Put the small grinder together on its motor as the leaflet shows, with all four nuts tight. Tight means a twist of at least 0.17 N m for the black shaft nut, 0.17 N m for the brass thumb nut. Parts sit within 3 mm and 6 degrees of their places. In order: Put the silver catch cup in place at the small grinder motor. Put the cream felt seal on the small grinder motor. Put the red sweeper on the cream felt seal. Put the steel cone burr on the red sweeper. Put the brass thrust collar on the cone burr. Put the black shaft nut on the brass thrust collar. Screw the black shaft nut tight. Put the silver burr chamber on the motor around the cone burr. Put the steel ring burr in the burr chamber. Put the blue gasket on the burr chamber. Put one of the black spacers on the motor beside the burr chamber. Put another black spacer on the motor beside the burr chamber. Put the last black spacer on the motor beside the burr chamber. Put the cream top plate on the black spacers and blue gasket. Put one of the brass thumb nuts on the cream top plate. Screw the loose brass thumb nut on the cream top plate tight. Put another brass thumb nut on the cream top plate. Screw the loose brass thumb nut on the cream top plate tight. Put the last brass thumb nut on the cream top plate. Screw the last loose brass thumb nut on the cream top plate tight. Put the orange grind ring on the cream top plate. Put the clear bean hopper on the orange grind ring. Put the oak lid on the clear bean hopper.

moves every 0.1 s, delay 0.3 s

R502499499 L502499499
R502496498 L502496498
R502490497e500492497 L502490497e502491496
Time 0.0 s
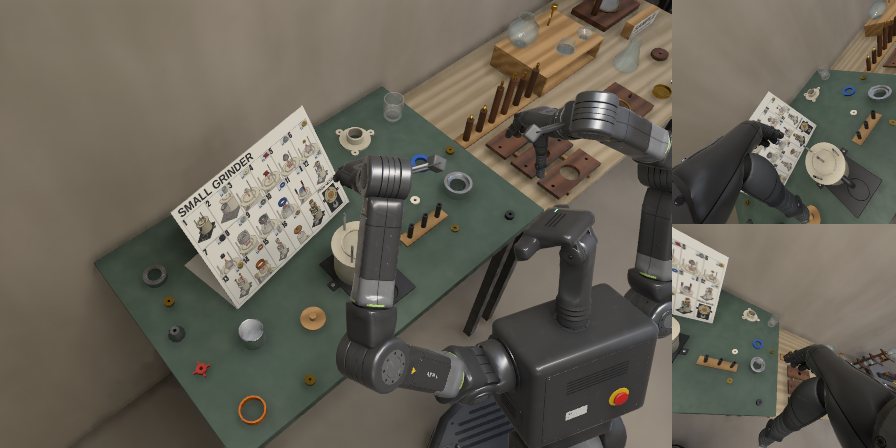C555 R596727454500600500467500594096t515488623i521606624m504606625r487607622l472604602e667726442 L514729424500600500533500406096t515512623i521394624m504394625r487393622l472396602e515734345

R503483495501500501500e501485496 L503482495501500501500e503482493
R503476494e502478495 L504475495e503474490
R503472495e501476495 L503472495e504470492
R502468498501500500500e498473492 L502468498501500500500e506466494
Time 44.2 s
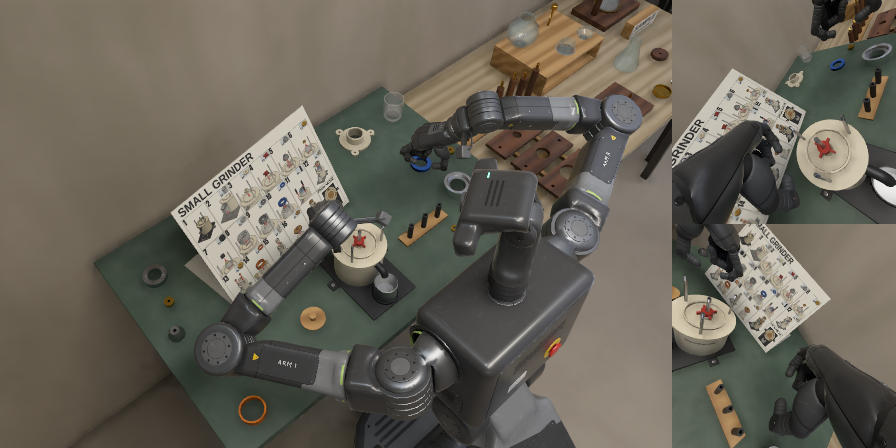C555 R551768479500600500406500533020t516522606i517571607m506543574r490540566l479539559e650735482 L497774434500600500513500401020t517478607i517429607m506456573r490461563l479462557e448755357

L448513476r500499501l500499501
L447513476
L448513477e506493456
L447513477l500500501
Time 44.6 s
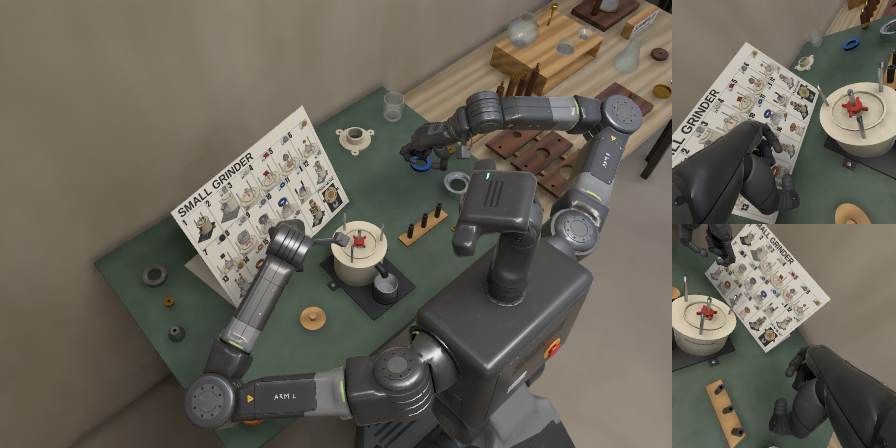C555 R551768479500600500406500533020t516522606i517571607m506543574r490540566l479539559e650735481 L474780424500600500514500401020t517478607i517429607m506456574r490461565l479462558e446758335

L448512477500499500500
L447513477
L447513477
L449514478
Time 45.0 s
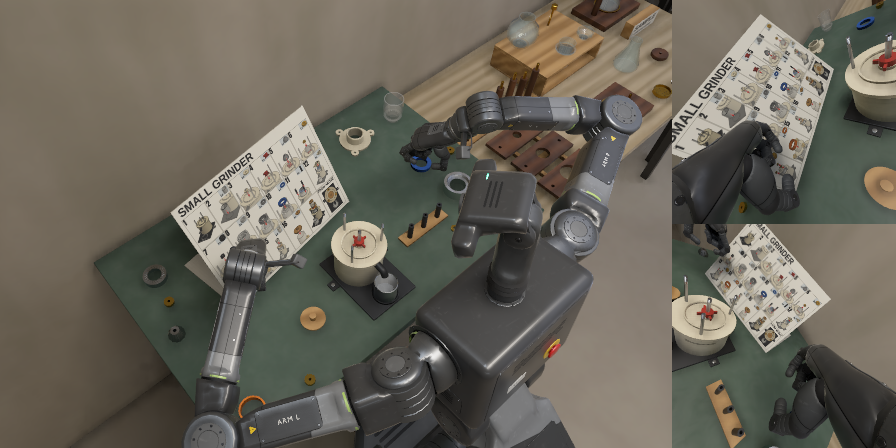C555 R551768479500600500406500533020t516522606i517571607m506543574r490540566l479539559e650735481 L454785415500600500514500401020t517478607i517429607m506456574r490460566l479461559e448756317

L449514478
L449517477500499501500
L450520478
L452523479
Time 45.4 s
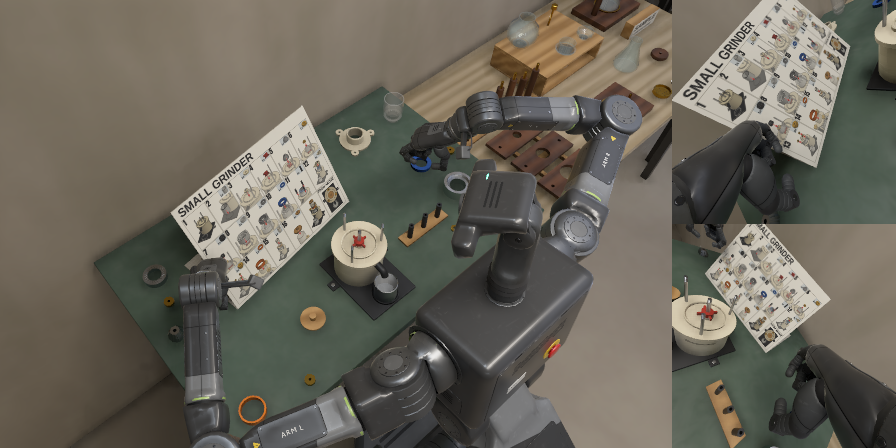C555 R551768479500600500406500533020t516522606i517571607m506543574r490540566l479539559e650735482 L436790407501600500515500401020t517478607i517429607m506456574r490460566l479461560e451754308

L454524480
R501499500 L463525483
L477527489
L490523496e500504503
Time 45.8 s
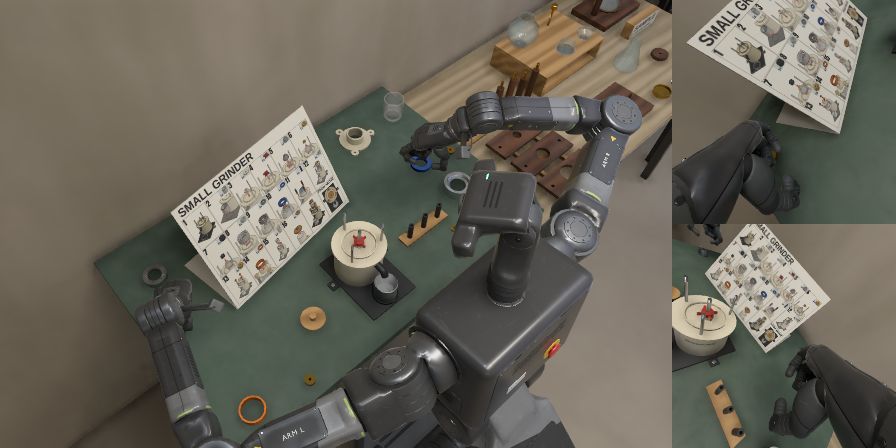C555 R550768479500600500406500533020t516522606i517571607m506543574r490540566l479539559e650735482 L416798399500600500516500401020t517478607i517429607m506456574r490460566l479461560e452755306

L498514499
hold
hold
L501499500
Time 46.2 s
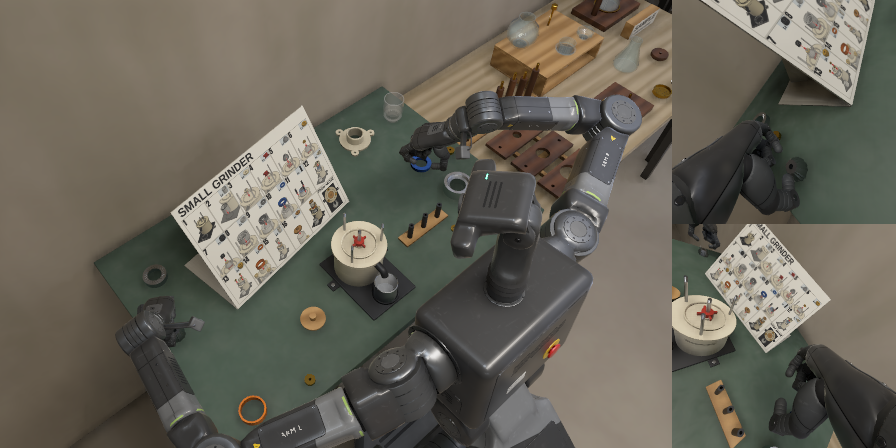C555 R550768479500600500406500533020t516522606i517571607m506543574r490540566l479539559e650735481 L405809394500600500516500401020t517478607i517429607m506456574r490460566l479461560e452758308

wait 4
L501499500
L502499501
hold
hold
hold
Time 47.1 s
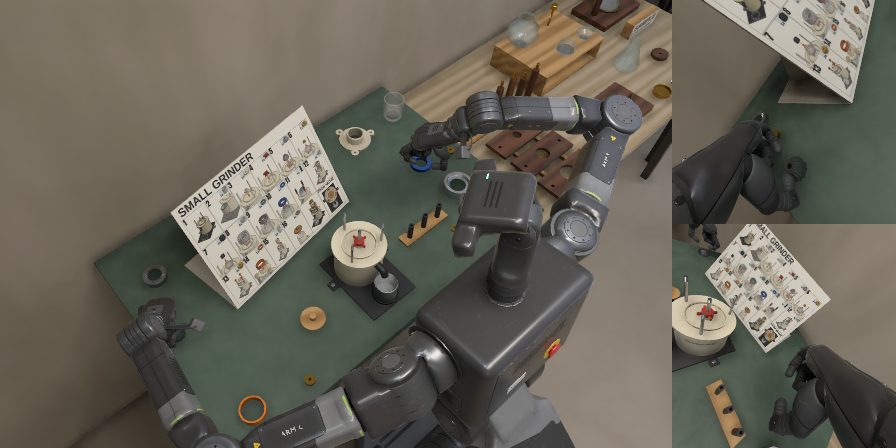C555 R551768479500600500406500533020t516522606i517571607m506543574r490540566l479539559e650735481 L405810394500600500516500401020t517478607i517429607m506456574r490460566l479461560e452758308

L501501500t499503500i499497500
L502504500t499508502i499492502
L502505500
L502506500i499495501
L501510500
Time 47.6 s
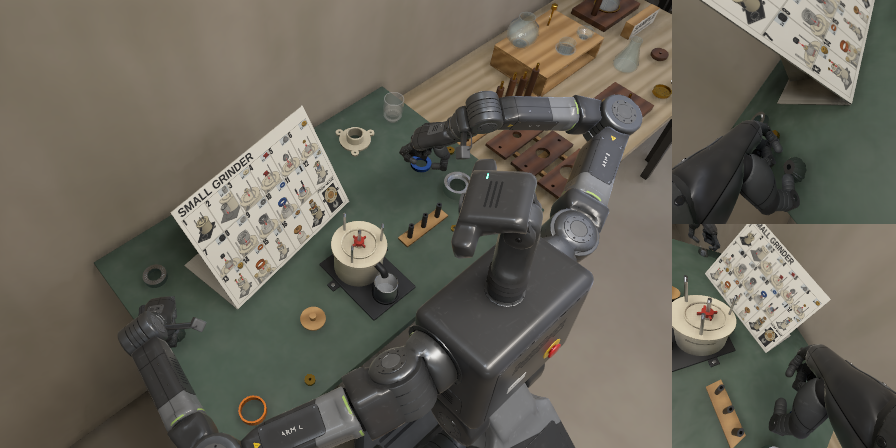C555 R551768479500600500406500533020t516522606i517571607m506543574r490540566l479539559e650735481 L405810395500600500516500401021t517478607i517428607m506456574r490460566l479461560e452758308

L501514500
L501514500
L501510500
L501506500
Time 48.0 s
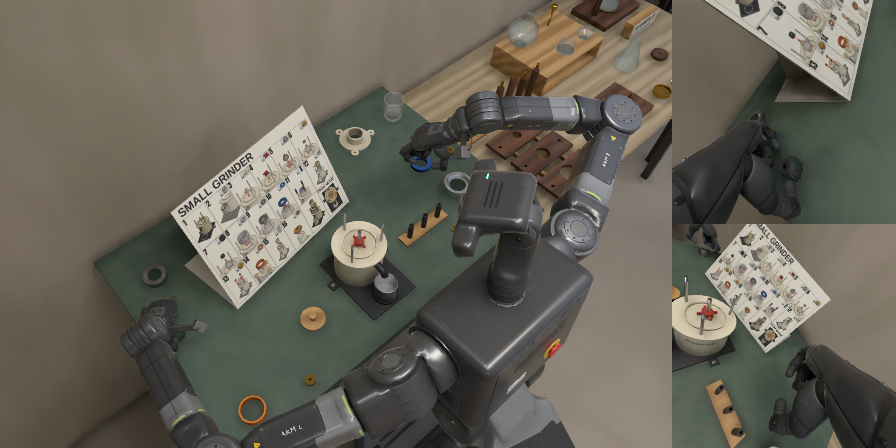C555 R551768479500600500406500533020t516522606i517571607m506543574r490540566l479539559e650735481 L406813395500600500516500401032t516486609i516421609m506456574r490460566l479461560e452759308

hold
Lm500500501
hold
hold
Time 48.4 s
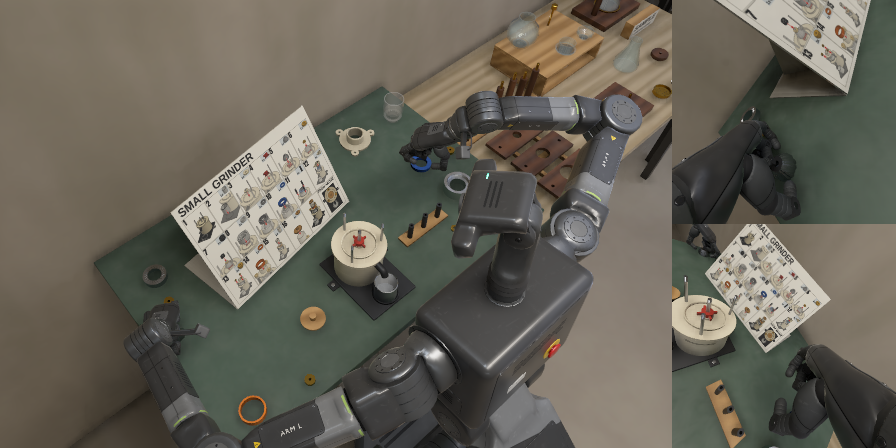C555 R550768479500600500406500533020t516522606i517571607m506543574r490540566l479539559e650735481 L406818395500600500516500401032t516486609i516421609m506457574r490460566l479461560e452761308

Lt501495498i501505499
hold
Lt500496498
Lt500496499i501504499
Lt500496500i501505500
Li500505500
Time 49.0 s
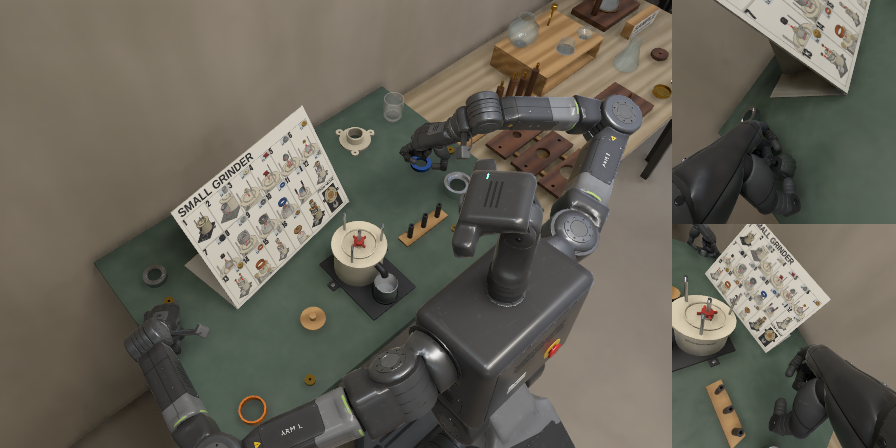C555 R551768479500600500406500533020t516522606i517571607m506543574r490540566l479539559e650735481 L406818395500600500516500401026t517482607i516425608m506457574r490460566l479461560e452761308

Lt500502500i500505500
Li500501500
L500501500t500499499i501503498m500500499l500500499
Lt500494499i501506498m500500497r500500497l501500497
Lt500492498i501507497m500500497
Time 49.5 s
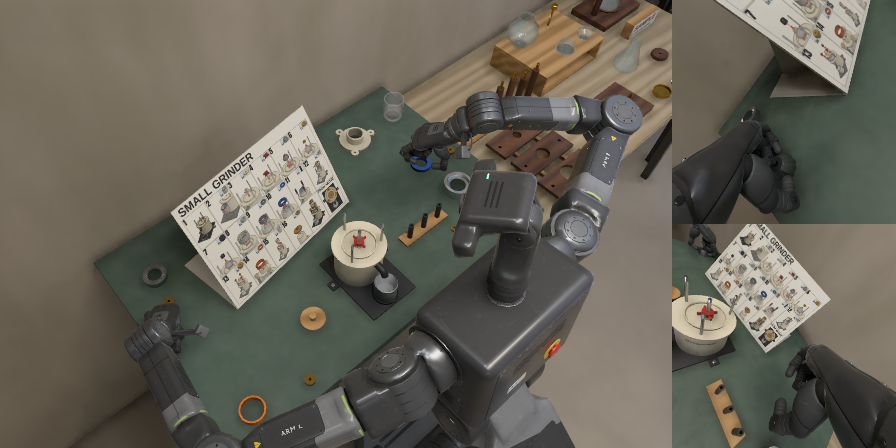C555 R551768479500600500406500533020t516522606i517571607m506543574r490540566l479539559e650735481 L406818395500600500516500401021t516480607i517430608m506457574r490460566l479461560e452761308

Lt500493498m500500497r500500497l501499497
Lt500492498i501509497m500500497r500500497l501500497
Lm500500497
Lm500500497r500500497l500500498
L500500500
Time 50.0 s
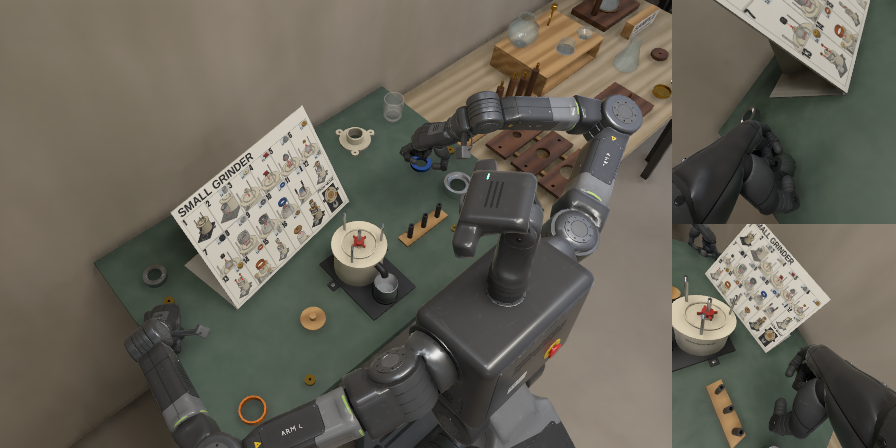C555 R551768479500600500406500533020t516522606i517571607m506543574r490540566l479539559e650735481 L406818395500600500516500401021t516479607i517430608m506457570r491460563l479460556e452761309

Lm500500497r499500497l500500498
L500499500
L501494500m500500497r500499498l500499498
L503487501
L510476505
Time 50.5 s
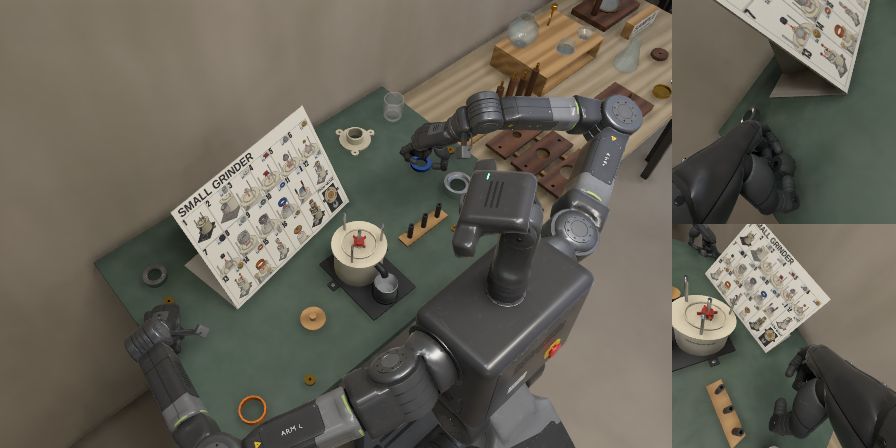C555 R551768479500600500406500533020t516522606i517571607m506543574r490540566l479539559e650735481 L406818395500600500516500401021t516479607i517430608m506456566r491460559l479460554e452761309

L520469508m500499499r499499499l500499499
L530462513
L536458515
L540456517m500499500r500498499l500499500
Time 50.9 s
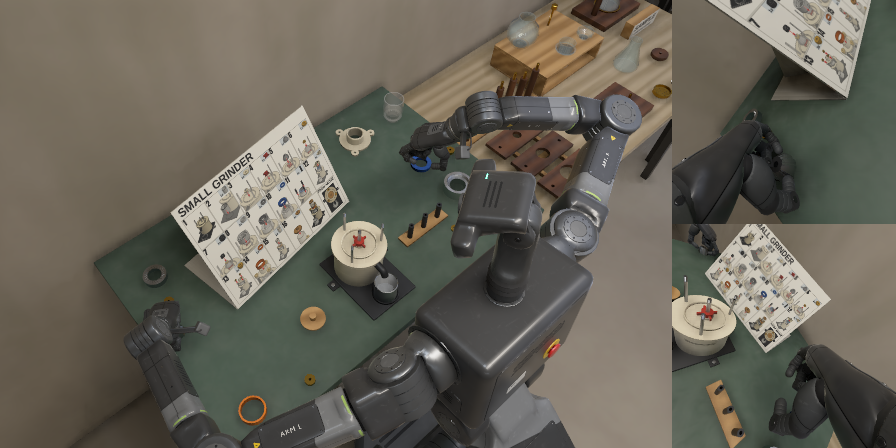C555 R550768479500600500406500533020t516522606i517571607m506543574r490540566l479539559e650735481 L407814395500600500516500401021t516479607i517430608m506456563r491459557l479460552e452760308

L542459517
L546466519
L550474521
L553480522500501499500e495500512
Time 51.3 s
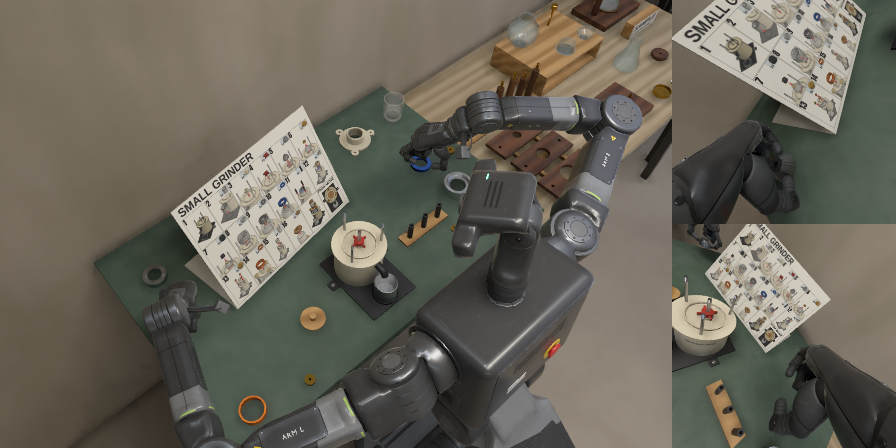C555 R551768479500600500406500533020t516522606i517571607m506543574r490540566l479539559e650735481 L418801400499600500516500401021t516479607i517430608m506455563r490459556l478459551e452756306

L554482523e493500518
L554484523e492502523
L555485523500501500500e492504529
L555484523
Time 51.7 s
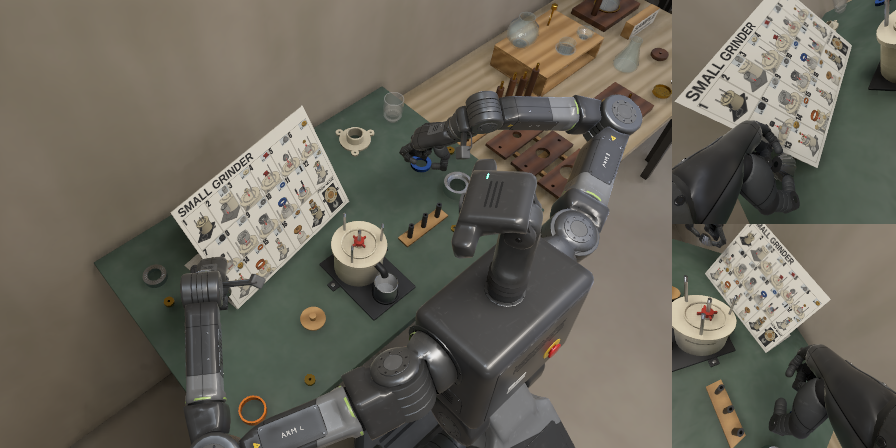C555 R551768479500600500406500533020t516522606i517571607m506543574r490540566l479539559e650735481 L439788409500600500516500401022t516479607i517430608m506455563r490457556l478458551e451755309

L554484522
L554484522
L554484523
L555484523500501500500
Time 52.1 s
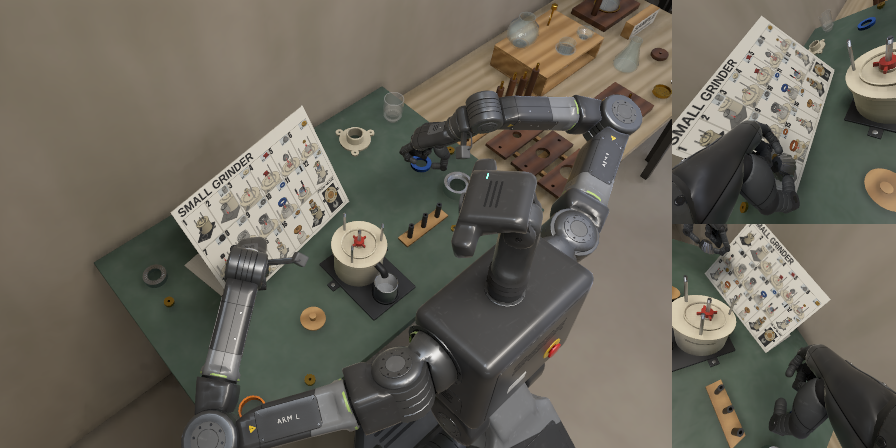C555 R551768479500600500406500533020t516522606i517571607m506543574r490540566l479539559e650735481 L460783417500600500515500401022t516479607i517430608m506455563r490457556l478458551e448756319

L554484522
L554484522e505491560
L553484522500501500500e509488560
L553485521e514487560
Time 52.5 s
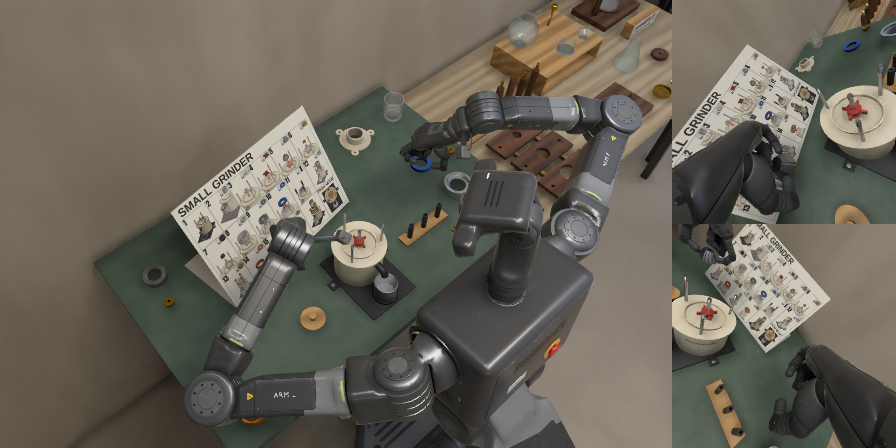C555 R551768479500600500406500533020t516522606i517571607m506543574r490540566l479539559e650735481 L478778425500600500515500401022t516479607i517430608m506455563r490457556l478458551e446757339

L550487520e518489557
L538499515e515497540
L524511509e510505522
L510514502
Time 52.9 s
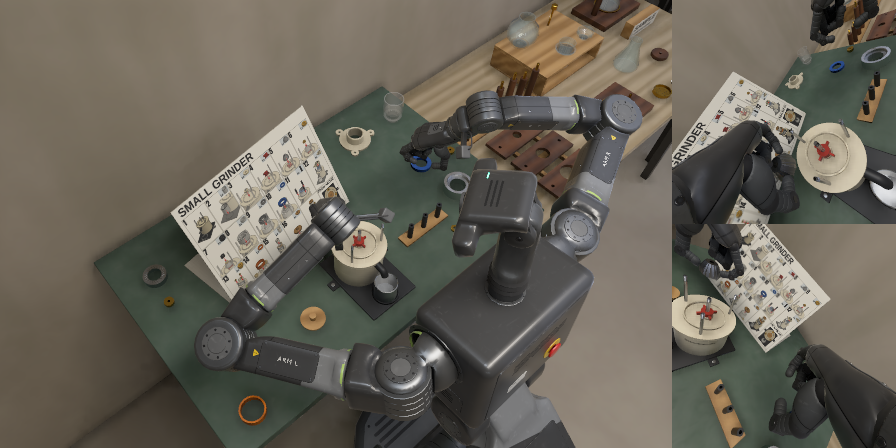C555 R551768479500600500406500533020t516522606i517571607m506543574r490540566l479539559e650735481 L501771435500600500513500401022t516479607i517430608m506455563r490457556l478458551e449753362

L502507499
L500501498
L500500499
hold
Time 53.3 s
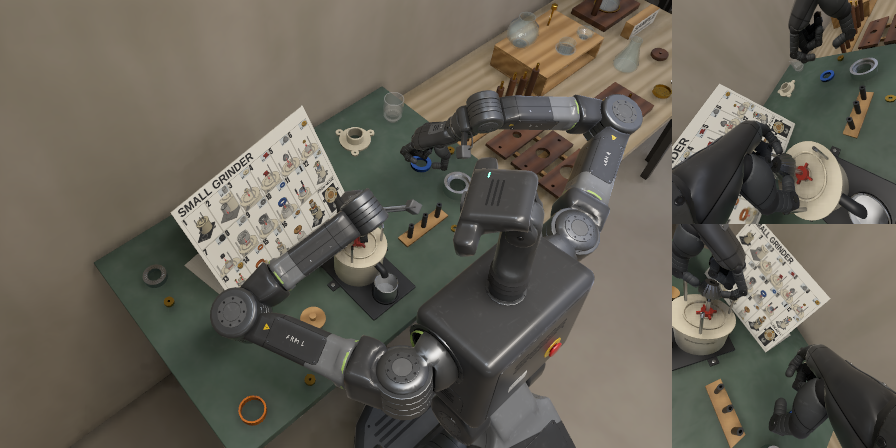C555 R551768480500600500406500533020t516522606i517571607m506543574r490540566l479539559e650735481 L512774440500600500513500401022t516479607i517430608m506455563r490457556l478458551e454753374

hold
hold
hold
hold
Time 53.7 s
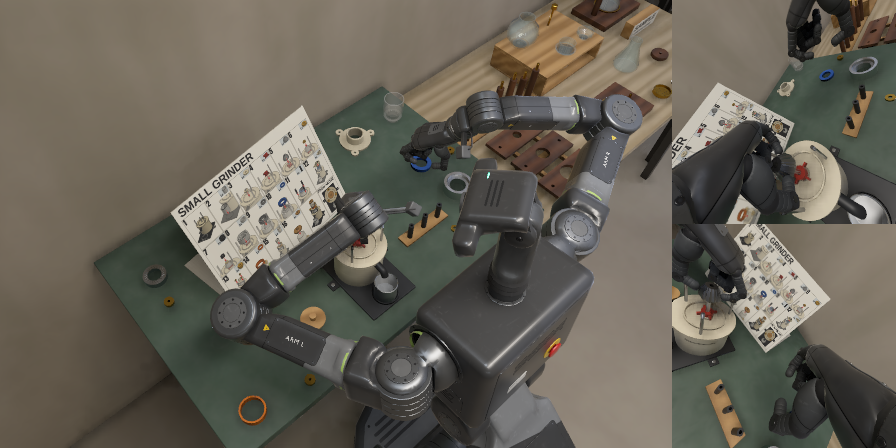C555 R551768479500600500406500533020t516522606i517571607m506543574r490540566l479539559e650735481 L512775440500600500513500401022t516479607i517430608m506455563r490457556l478458551e454754374

L499499497
L498499497
hold
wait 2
L501500499500500501500
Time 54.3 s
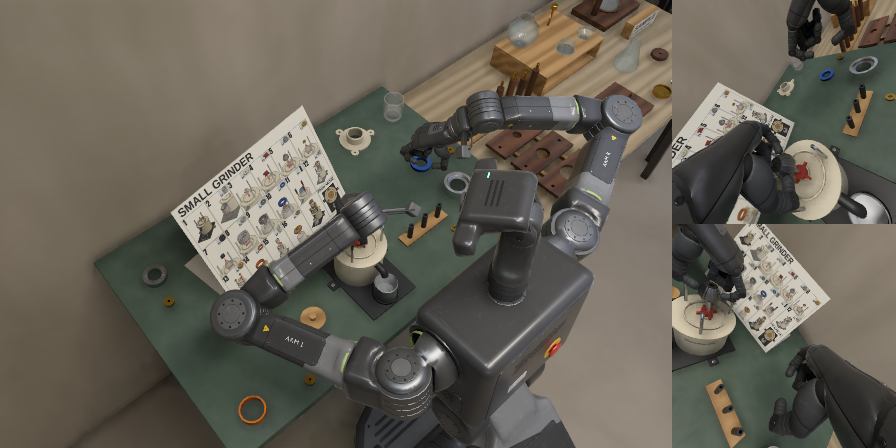C555 R551768479500600500406500533020t516522606i517571607m506543574r490540566l479539559e650735481 L512775440500600500513500401022t516479607i517430608m506455563r490457556l478458551e454754373

L502502499499500503500
L502505499t500492496
L501508499
L500513498
L500517498
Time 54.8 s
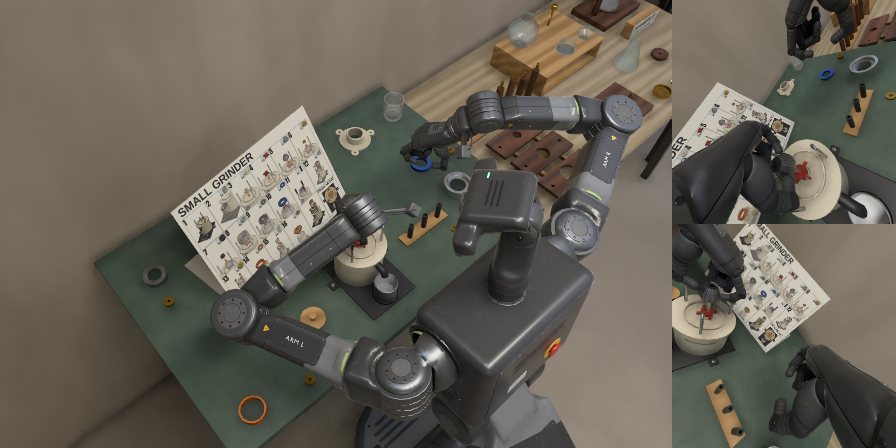C555 R551768479500600500406500533020t516522606i517571607m506543574r490540566l479539559e650735481 L512775440498600499513500401022t516479607i517430608m506455563r490457556l478458551e454754374

L500518498
L500516499
L500510499
L499504499
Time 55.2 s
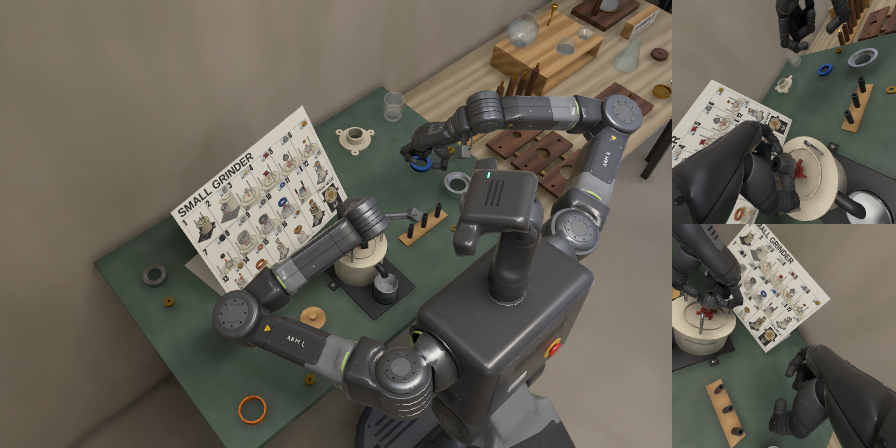C555 R551768479500600500406500533020t516522606i517571607m506543574r490540566l479539559e650735481 L512780440497600499513499401021t517479607i517430608m506455563r490457556l478458551e454756373

hold
hold
R501502498500506500500 L500501498t499496499i501505499
R504505497500513500500 Lt499500500i500501500
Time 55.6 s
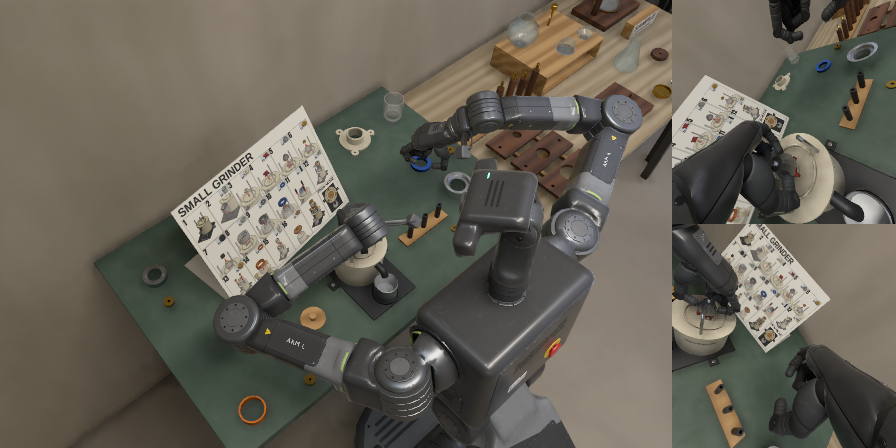C555 R551768479500600500406500533020t516522606i517571607m506543574r490540566l479539559e650735481 L513785440497600499513500401022t517479607i517430608m506454562r490457556l478458551e455759372

R506508496500518500500 L500501498500499500500t500501500i500499500
R507509496501520500500 L500499498t500502500i500497500
R506510495501520500500 L499490497500500500500t500504500i499496500
R506509495500520500500 L496479496t500504500i500496500
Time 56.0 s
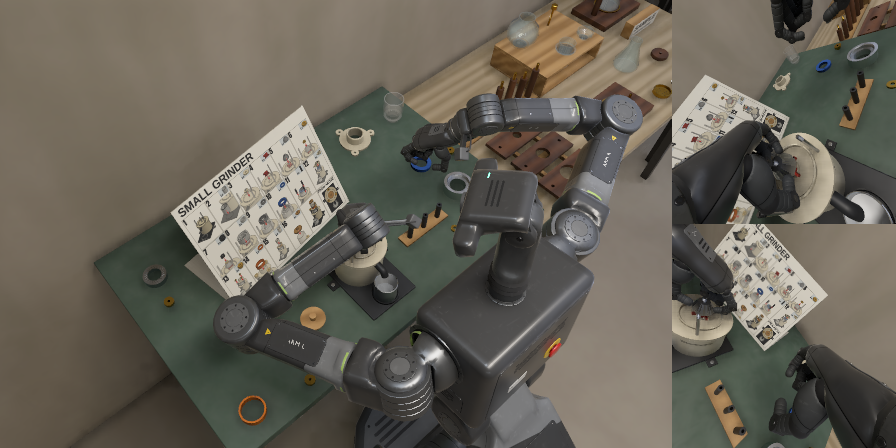C555 R551769479500600499409500540020t516522606i517571607m506543574r490540566l479539559e650735481 L512785440497600499513500401021t517479607i517430609m506454562r490457556l478458551e455759372

R507509495500521500500 L488468490500502500500t499505500i499494499m500501504r500501504l501502502
R507510495500521500500 L479464484500503499500t499502500m500501506l500501503
R507510495501521500500e488496505 L468471475500504499500m500500506r500502507l501502505
R506509495500521499500 L460481470500505499500m500500506l500501504
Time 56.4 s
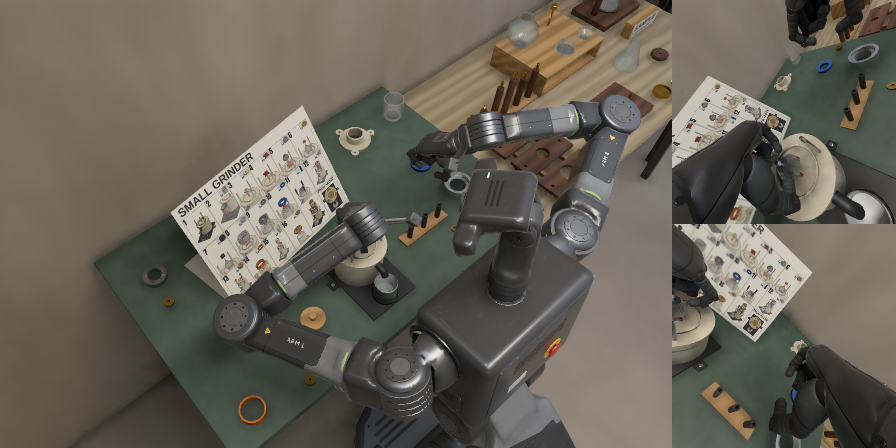C555 R554773478500600500420500560020t516522606i517571607m506543574r490540566l479539559e650735482 L512783439497600499514499401025t517481607i516427608m506455563r490457556l478458551e454758372

R507509496500521499500 L455490467500506499500m500501505r500499503
R507510496500520500500 L455495467500507499500m500501504r500500502l500500502
R507510496500520500500 L455496468500506499500r500500502
R507509496500521500500 L455496467500506499500m500500501l500500502
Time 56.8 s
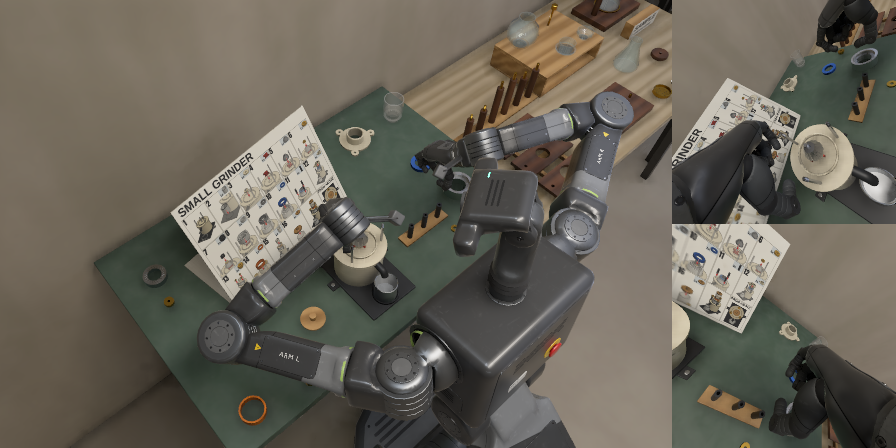C555 R557778477500600500443500582020t516522606i517571607m506543574r490540566l479539559e645734484 L501771432498600499509500400030t516484607i516422608m506455570r490459563l479460556e448753359

R507509496500521499500 L455496467500506499500e503494437
R507510496500521499500 L456496468500506499500r500501501
R507510496500520499500e479497506 L462496473500505500500l501500501
R508511496500521500500e480489504 L471497479500504500500
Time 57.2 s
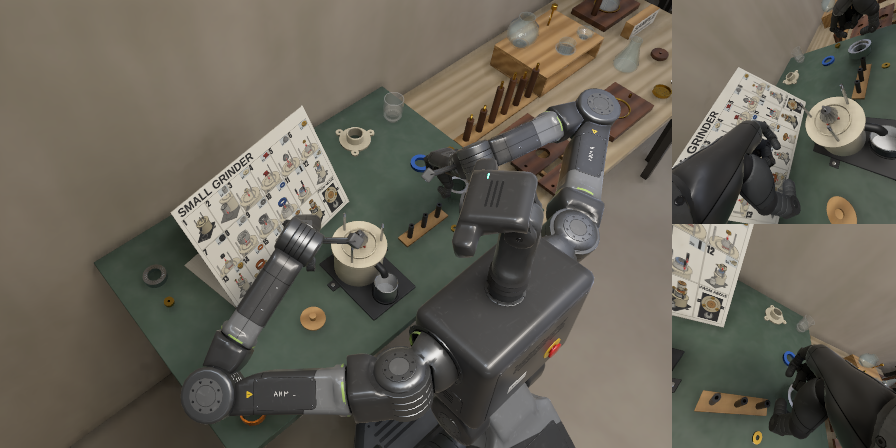C555 R560782475499600500468500595020t516522606i517571607m506543574r490540566l479539559e639735486 L483769419499600500500500400030t516484607i516422608m506456574r490459565l478460558e445753334

R508510497501521500500e479484503 L484498488l501501501
R508510497500521500500e481481502 L494498495500501500500
R508510497500521500500e480481501
R508510497500521500500e480481500
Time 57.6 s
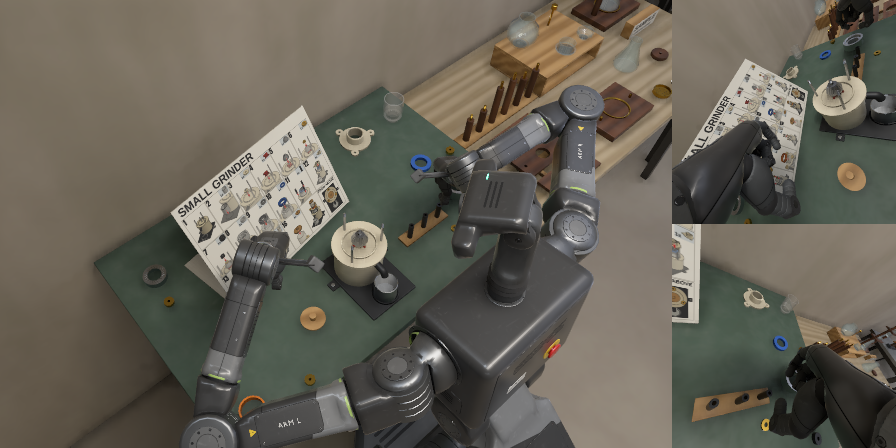C555 R562786474500600500496500600020t516522606i517571607m506543574r490540566l479539559e631734489 L468768408500600500493500400030t516484607i516422608m506456574r490460566l479460559e448751315

R508510497500521499500e479482499 Le500498499
R508510496500520499500e479482498
R508510496500520500500e481482497
R507509497500521500500e481481496
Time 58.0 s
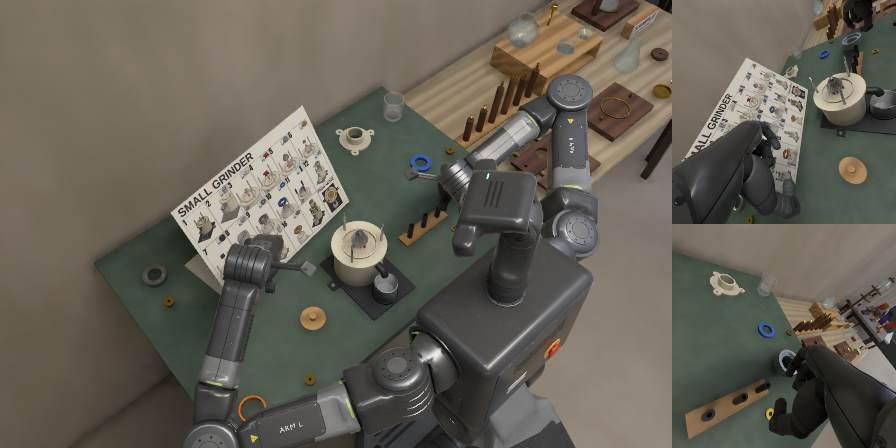C555 R565790473499600500524500597020t516522606i517571607m506543574r490540566l479539559e624727489 L466768407500600500492500400030t516484607i516422608m506456574r490460566l479461560e449750313

R508509497500521500500e485490498
R508510497499521500500e489500500
R508510497499521500500 L501499500
R508510497500520500500
